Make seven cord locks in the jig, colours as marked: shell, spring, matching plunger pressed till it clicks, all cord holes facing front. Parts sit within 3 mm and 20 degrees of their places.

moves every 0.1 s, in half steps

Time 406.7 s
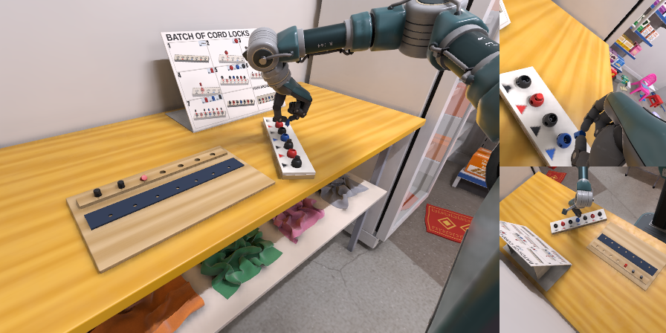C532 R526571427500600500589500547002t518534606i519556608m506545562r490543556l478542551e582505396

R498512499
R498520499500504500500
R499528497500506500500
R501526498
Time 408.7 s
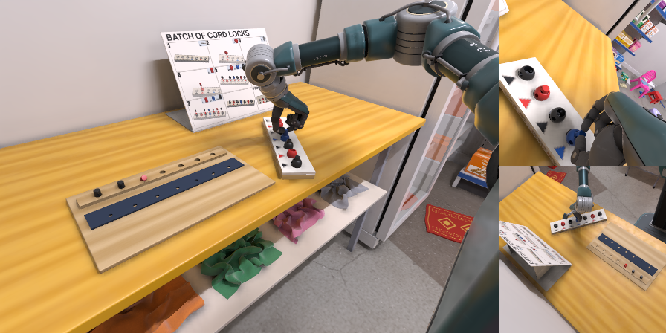C532 R526580427500600499590500544002t519534606i519556608m506545562r490543556l478542551e580509396

R501498498t499505498
hold
hold
hold
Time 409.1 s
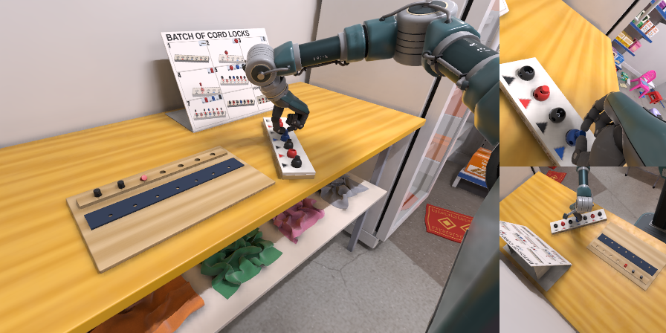C532 R526580427500600500590500544002t517534606i519556608m506545562r490543556l478542551e580509396

hold
hold
R502482496
R504466495
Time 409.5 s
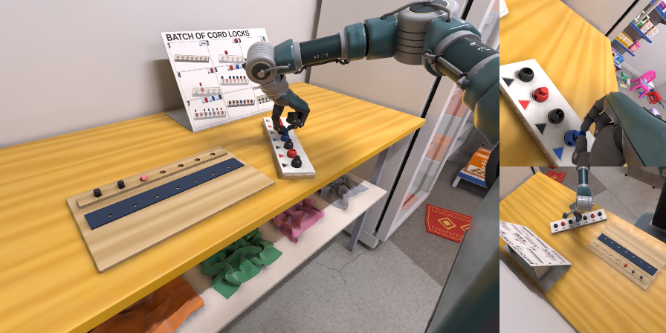C532 R526577427500600500590500544002t517534606i519556608m506545562r490543556l478542551e580509396

R504460495
R502466496
R499478497
hold
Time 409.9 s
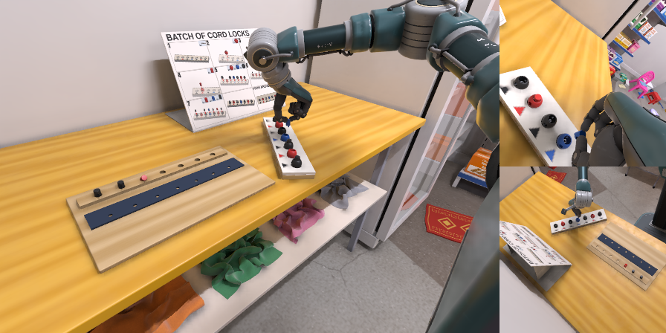C532 R527571427500600500590500544002t517534606i519556608m506545562r490543556l478542551e582506396

R501498498
hold
R501500498
R499508497500502500500
R497516497
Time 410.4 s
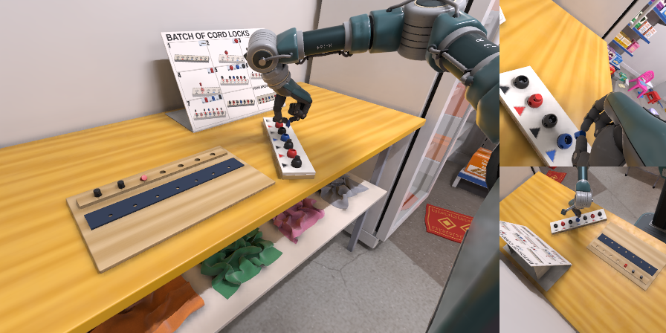C532 R527573427500600499590500543002t517534606i519556608m506545562r490543556l478542551e582507396

R495524496
R497526497502502501500
R501520498
R501510498
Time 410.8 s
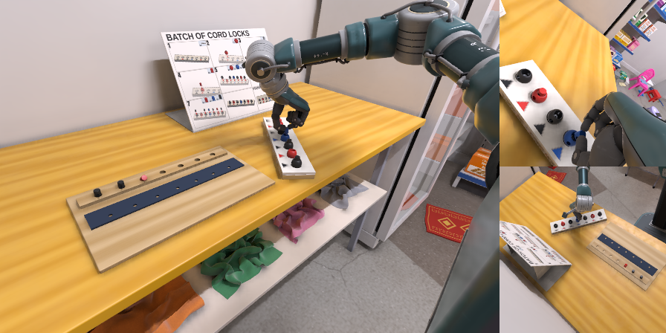C532 R526578427500600500590500543002t517534606i519556608m506545562r490543556l478542551e581509396

R501504498
hold
R502498496
hold
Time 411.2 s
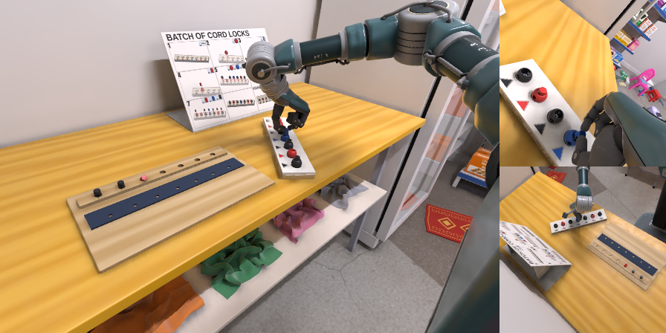C532 R526578427500600500590500543002t517534606i519556608m506545562r490543556l478542551e581509396

hold
hold
hold
R499496497
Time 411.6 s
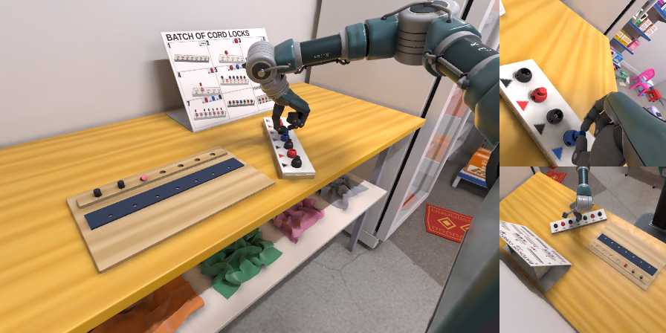C532 R526578427500600500590500543002t517534606i519556608m506545562r490543556l478542551e581509396

hold
hold
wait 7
R501502498
R501506498
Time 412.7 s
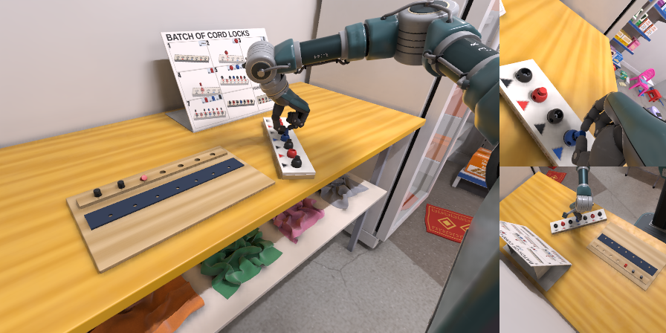C532 R526578427500600500590500543002t517534606i519556608m506545562r490543556l478542551e581509396

R501510498
R501512498
R503514499
R501512498
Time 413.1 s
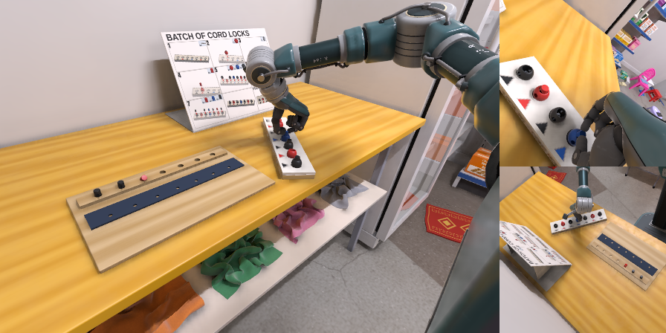C532 R527581427500600500590500543002t517534606i519556608m506545562r490543556l478542551e580510397

R502510496
R502508496
R501498498
R501498498
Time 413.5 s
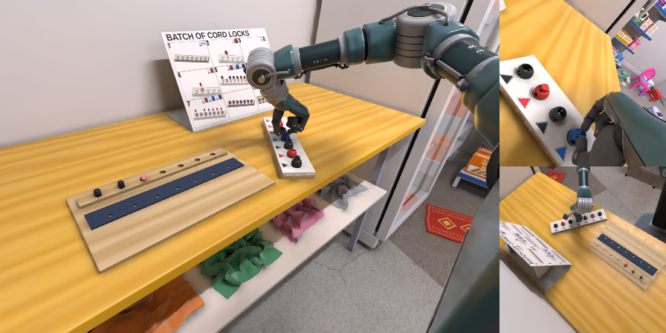C532 R527581427500600500590500543002t517534606i519556607m506545562r490543556l478542551e580511397

hold
hold
hold
hold
R499500497t501504499i501496498
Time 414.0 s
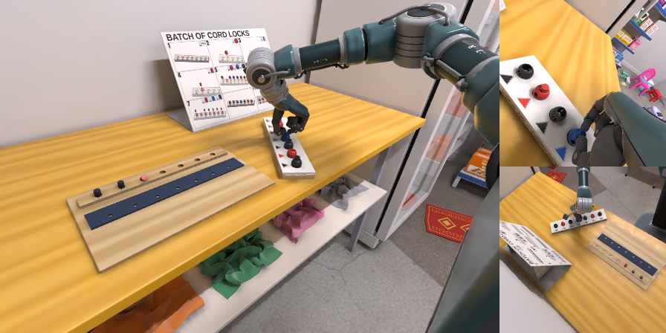C532 R527581427500600500590500543002t517534606i519556607m506545562r490543556l478542551e580511397

Rt500501500i500499500
R499498497t500499500i500501500
Rt500498500i500501500
Rt500497500i500502499
Rt500497500i500502500
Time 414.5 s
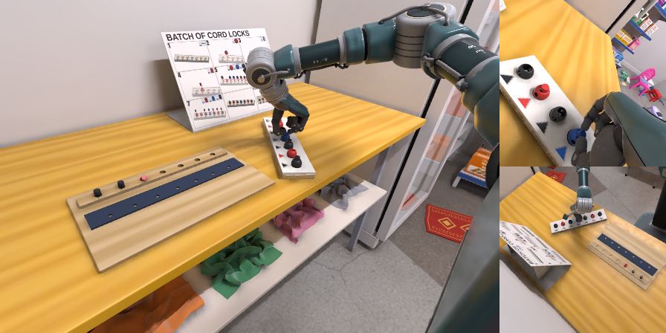C532 R527581427500600500590500543004t517532606i519558608m506545562r490543556l478542551e580511397

Rt500494502i499507500m500499502r500499502l500499501
Rt500497500m500499507l501498503
Rt500499500m500499508r500498506l501498506
Rm500499507r500499504l500500504
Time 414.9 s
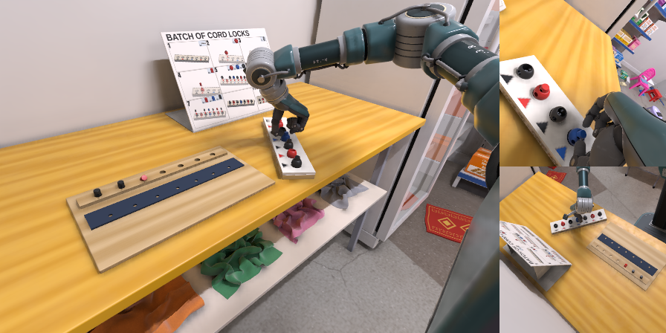C532 R527581427500600500590500543011t517528607i518565608m506544568r490541559l479540554e580511397

Rm500500505l500499503
R501496498m500500504r500500502l500500502
R499492497
R499482497r500500502l500500502
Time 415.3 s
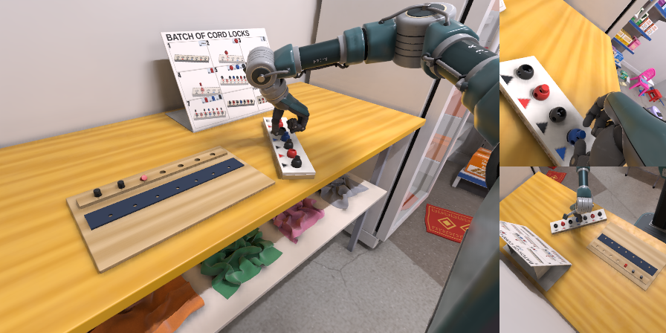C532 R526581427500600500590500543011t517529606i518565608m506544574r490541563l478540557e580510397

R496470494500502500500r500500502
R479466484499510502500r500500502
R459470473498520504500r500500502l501500501
R452480470496528505500e449486493
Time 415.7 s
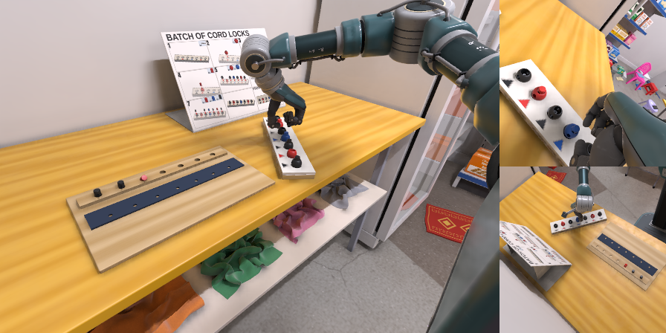C532 R522574424498600499593502536011t517529606i518565608m506544574r490541565l478540559e576508396

R456488472496532505500e448484490
R462492472495534507500e458494492
R466496474495536507500e465508496
R465498476495536507500e470520498
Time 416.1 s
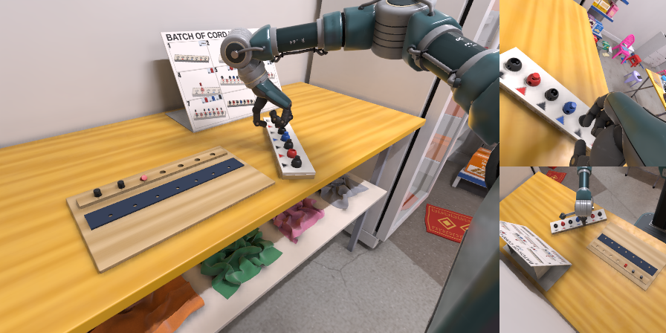C532 R513573419493600497599507510011t517529606i518565608m506544574r490541566l479540559e567507394

R465498476495536507500
R466498474494536508500
R466496472494536508500
R467496475495534507500
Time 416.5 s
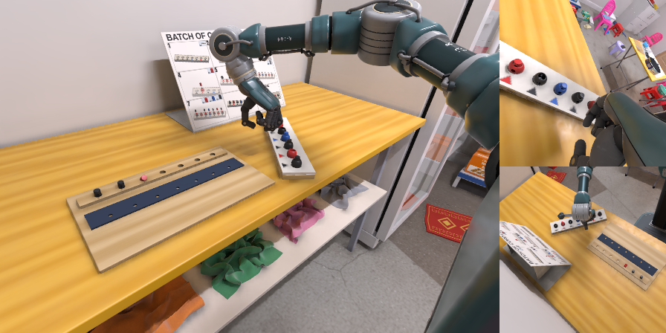C532 R505572413487599495598512482011t517529606i518565608m506544574r490541566l479540559e561510394

R468498477495534507500
R467500475495536507500
R466502474495536507500
R466502474496536509500
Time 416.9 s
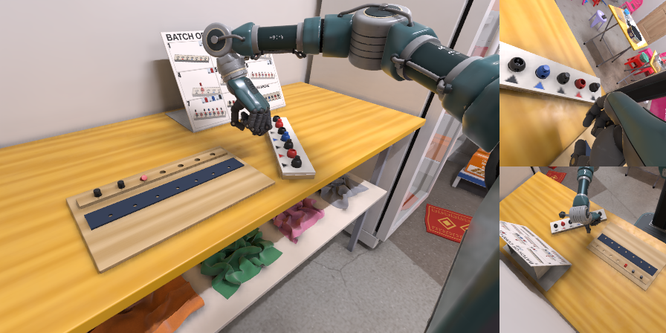C532 R497573409481598496589515457011t517529606i518565608m506544574r490541566l479540559e557512393

R466502474496536509500
R466498474495534507500
R466498474495534507500
R465500476494536508500
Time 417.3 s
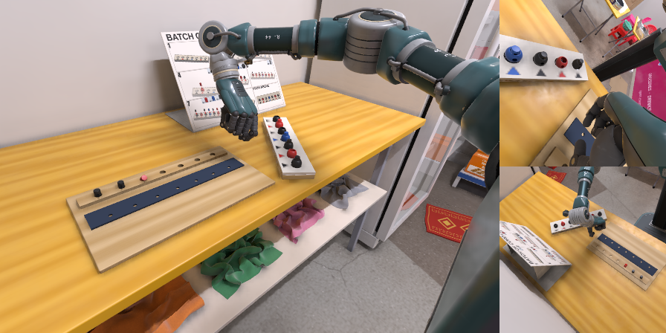C532 R489573404475597499573518434011t517529606i518565608m506544574r490541566l479540559e556514393

R467500477494536508500
R465500476495536507500
R464498473497534507500
R464498471496534509500
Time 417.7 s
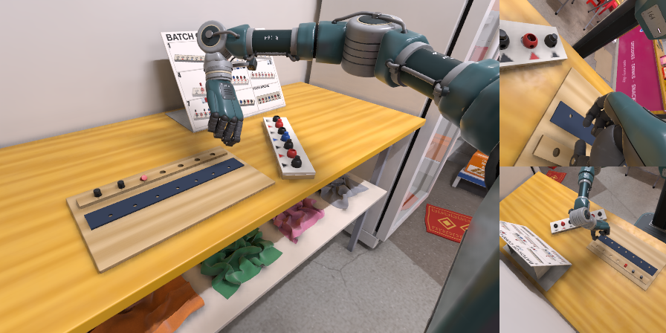C532 R481573399471596503552518416011t517529606i518565608m506544574r490541566l479540559e555515393

R466498472494536508500
R466498474494536508500
R465500476495536507500e502500501
R466498474495534507500e502498501
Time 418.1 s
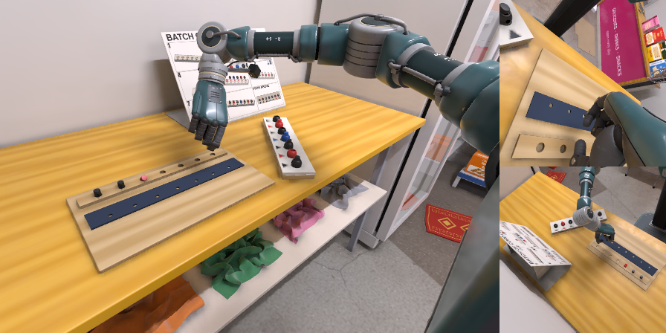C532 R473573394467594507526517405011t517529606i518565608m506544574r490541566l479540559e557516394

R464498471496534509500e510500502
R467498470496536509500
R469498471494536508500
R468498473494534508500
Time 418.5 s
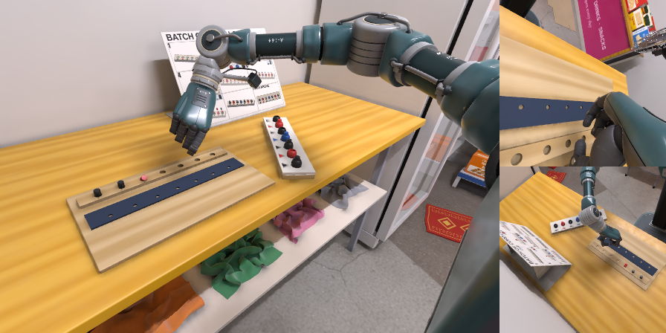C532 R465573388465593513498514401011t517529606i518565608m506544574r490541566l479540559e559515394

R468500473495534507500
R466500472495536507500
R464500471496536509500
R464502473496534509500
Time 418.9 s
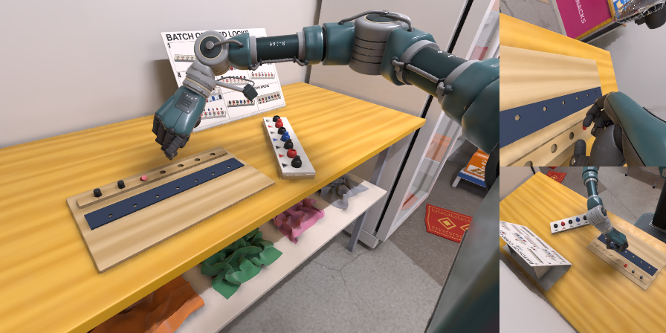C532 R458573383464591520471509405011t517529606i518565608m506544574r490541566l479540559e559514394

R463504475495534507500
R461504474495536507500
R459504473497536507500
R456514470497532507500
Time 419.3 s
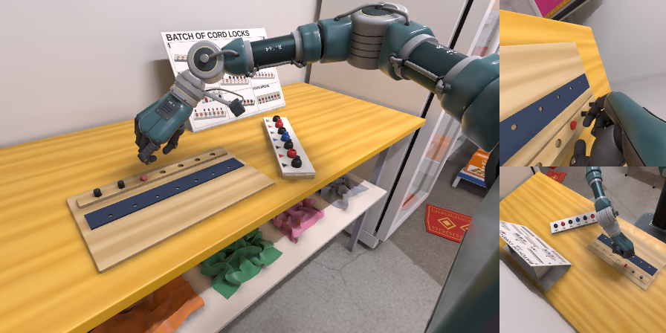C532 R449574378466591526447504416011t517529606i518565608m506544574r490541566l479540559e555511392

R456522470497528507500
R472528479498518505500
R490526489
R498516495
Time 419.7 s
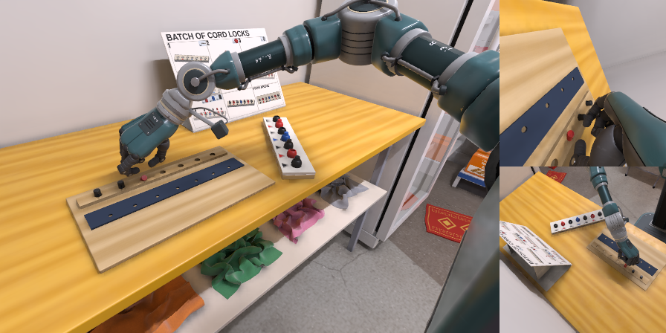C532 R443579374467590529435500424011t517529606i518565608m506544574r490541566l479540559e549509389

hold
R502500496
hold
R501502498
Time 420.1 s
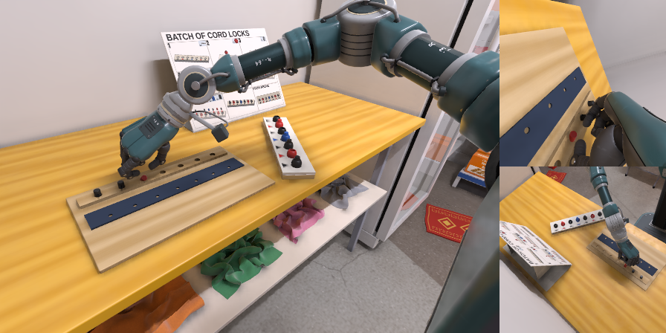C532 R443580374467590529435500424011t517529606i518565608m506544574r490541566l479540559e549509389

R496512498
R494522499
R493524501
R495518502
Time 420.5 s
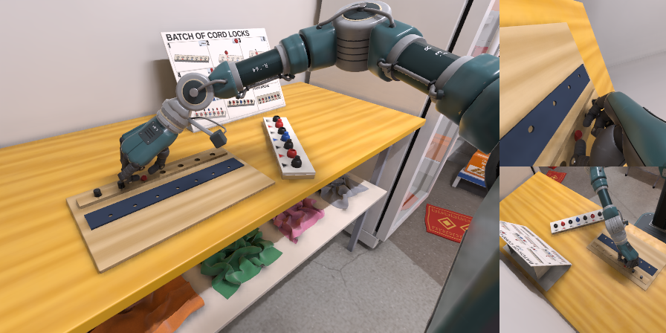C532 R442584375467590529435500424011t517529606i518565608m506544574r490541566l479540559e548512389

R496512498
R497508497
hold
hold
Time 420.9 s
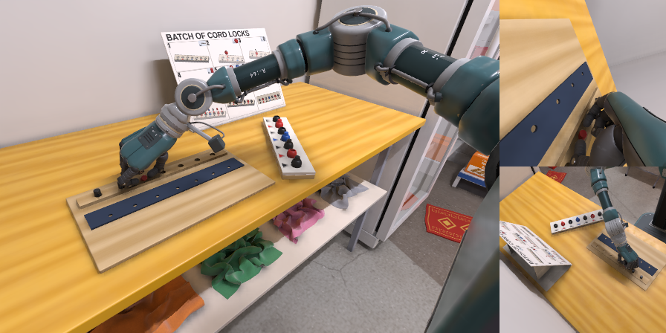C532 R441586375466590529436500424011t517529606i518565607m506544574r490541566l479540559e547514389

hold
Rt500505500i500495500
hold
hold
Ri500495500
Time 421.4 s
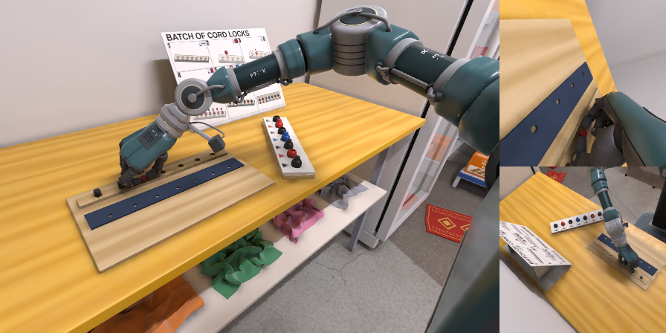C532 R441586375466590528436500424004t517533606i518561607m506544574r490541566l479540559e547514389

Rt500501500
Rt500502500i500496501
Rt500499499i500500499
Rt501502498i501498498m500500498r500500498l500500498
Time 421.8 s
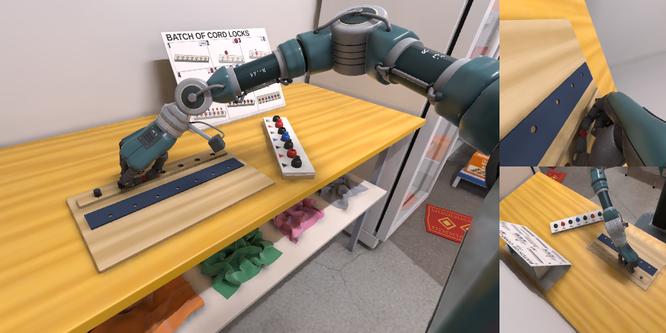C532 R441586375467590529436500424003t517533607i518559608m506544574r490541566l479540559e547513389

Rt501504497i501496497m500500497r500500497
Rl500500497
Ri500496500m500500497r500500497
Rt500502500i500498501m500500497r500500497l501500498
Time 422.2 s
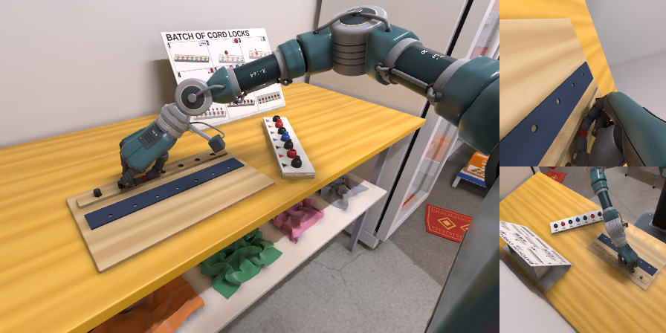C532 R441586375467590529436500424002t518534606i519558607m507544570r490541562l479540556e547514389

Rm500500497l500500498
Rt500502499m500500497r500501498l500500498
Ri500498499l500501498
Rt500503498m500500498r499501498
Rt500502499i500499499
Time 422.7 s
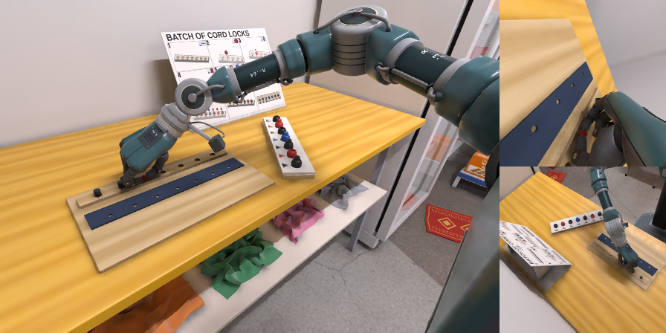C532 R441586375467590528436500424002t518534606i518557607m507544567r490542559l479541554e547513389

hold
hold
R499486497498502499500m500500501r500500501
R497474497495506498500
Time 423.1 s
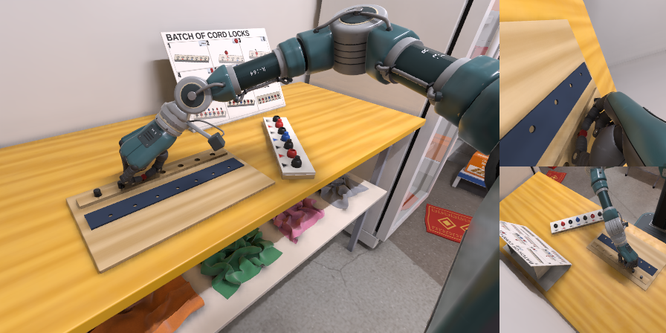C532 R441585375467590528435500424002t518534606i518558607m507544566r490542559l479541553e547513389

R497468497489514495500
R500470496482522492500
R502472496476524490500
R502474496475524491500i500497499
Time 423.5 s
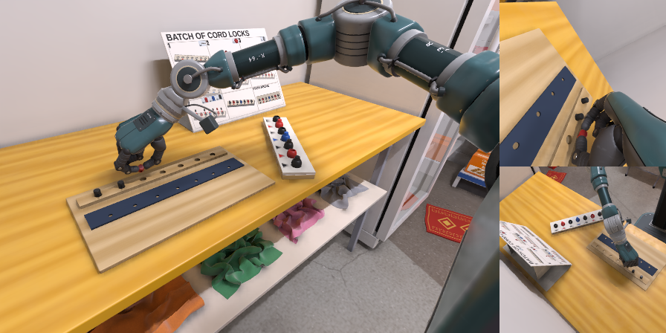C532 R441579374477596518424494436002t518534606i518558607m507544567r490542559l479541554e547509388

R502478495475526491500
R506478492476526490500
R507480490476526490500
R509484489476526490500
